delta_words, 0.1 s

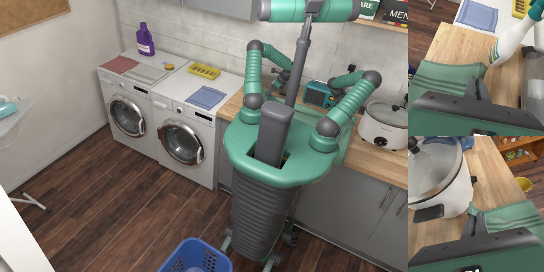R 893 1173 1498, 52 80 -31, -55 3 -84, 6. L 444 1172 1788, -38 88 28, 54 -3 84, 7. Base. Camera 2205, 1 66 75, 100 -1 0

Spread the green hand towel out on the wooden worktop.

R right 17 down 29 away 26 tipnear 1 tipright 4 close 1 L right 16 down 29 away 27 tipaway 1 tipright 1 open 1 B500500500
